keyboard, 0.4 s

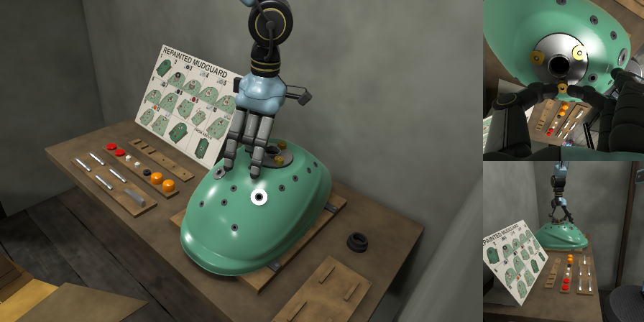R 64 412 664, 0 100 0, -37 0 -93, 13, tips 0 -21 158, 30 94 176, 0 16 160, -30 95 176. Base. Camera 626, 4 57 82, 100 -7 0

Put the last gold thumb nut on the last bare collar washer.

> q8 z4 thumb 0 -6 2 middle 0 7 3
